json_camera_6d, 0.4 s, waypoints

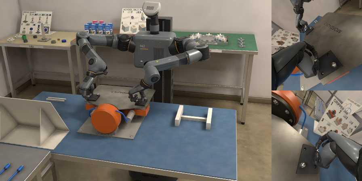R -297 49 2016, 2 90 43, -58 36 -73, 1, tips 16 32 107, 25 55 109, 6 45 63, -13 42 57. L 4 74 1934, 3 91 41, 96 9 -25, 1, tips 17 -33 107, 25 -57 109, 6 -45 63, -13 -42 57. Base. Camera 990, -3 -91 -41
{"right": {"position": [-0.297, 0.049, 2.016], "rotation": [0.816, 0.228, -0.530, -0.577, 0.360, -0.733], "gripper": 0.001, "thumb": [0.016, 0.032, 0.107], "index": [0.025, 0.055, 0.109], "middle": [0.006, 0.045, 0.063], "ring": [-0.013, 0.042, 0.057]}, "left": {"position": [0.004, 0.074, 1.934], "rotation": [0.267, -0.398, 0.877, 0.963, 0.085, -0.255], "gripper": 0.001, "thumb": [0.017, -0.033, 0.107], "index": [0.025, -0.057, 0.109], "middle": [0.006, -0.045, 0.063], "ring": [-0.013, -0.042, 0.057]}, "base": [0.000, 0.000, 0.000]}

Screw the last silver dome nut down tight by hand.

{"right": {"position": [-0.297, 0.047, 2.019], "rotation": [0.233, 0.413, -0.880, -0.972, 0.119, -0.202], "gripper": 0.000, "thumb": [0.019, 0.041, 0.103], "index": [0.024, 0.047, 0.103], "middle": [0.006, 0.045, 0.063], "ring": [-0.013, 0.042, 0.057]}, "left": {"position": [0.002, 0.073, 1.936], "rotation": [0.746, -0.291, 0.599, 0.665, 0.291, -0.687], "gripper": 0.000, "thumb": [0.019, -0.042, 0.104], "index": [0.024, -0.048, 0.104], "middle": [0.006, -0.045, 0.063], "ring": [-0.013, -0.042, 0.057]}, "base": [0.000, 0.000, 0.000]}
